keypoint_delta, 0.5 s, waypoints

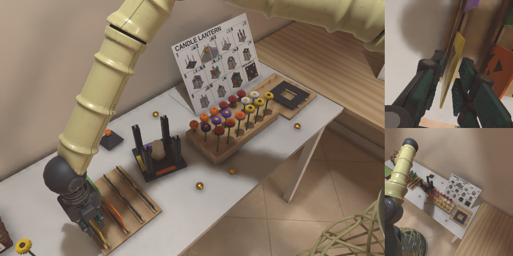R -276 770 373, 0 100 0, 73 0 68, 21. Base. Camera 878, 0 73 69, 100 0 0

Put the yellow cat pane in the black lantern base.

R500501500515499514484499485 B500500500
